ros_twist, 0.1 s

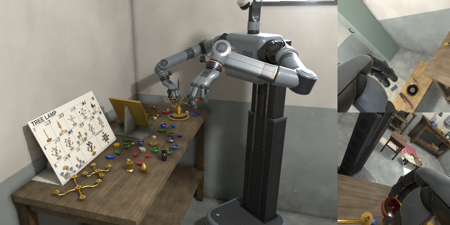R 273 -462 184, 1 1 -100, -22 98 0, 32, tips 17 22 123, 26 71 124, 6 71 124, -13 42 57. L 620 294 426, 3 -1 -100, -96 -27 -2, 58, tips 17 -10 123, 27 -84 124, 6 -84 124, -13 -40 66. Base. Camera 1325 1244 810, -48 -81 -34, -86 52 -2

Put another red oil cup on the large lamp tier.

right_twist: {linear: {x: -0.063, y: -0.063, z: 0.005}, angular: {x: -0.04, y: 0.02, z: 0.14}}
right_gripper: {position: 0.018}
right_thumb: {thumb_x: 0.000, thumb_y: 0.000, thumb_z: 0.000}
right_index: {index_x: 0.000, index_y: 0.000, index_z: 0.000}
right_middle: {middle_x: 0.000, middle_y: 0.000, middle_z: 0.000}
right_ring: {ring_x: 0.000, ring_y: 0.000, ring_z: 0.000}
left_twist: {linear: {x: 0.000, y: 0.000, z: 0.000}, angular: {x: 0.00, y: 0.00, z: 0.00}}
left_gripper: {position: 0.058}
left_thumb: {thumb_x: 0.000, thumb_y: 0.000, thumb_z: 0.000}
left_index: {index_x: 0.000, index_y: 0.000, index_z: 0.000}
left_middle: {middle_x: 0.000, middle_y: 0.000, middle_z: 0.000}
left_ring: {ring_x: 0.000, ring_y: 0.000, ring_z: 0.000}
cmd_vel: {linear: {x: 0.000, y: 0.000}, angular: {z: 0.00}}
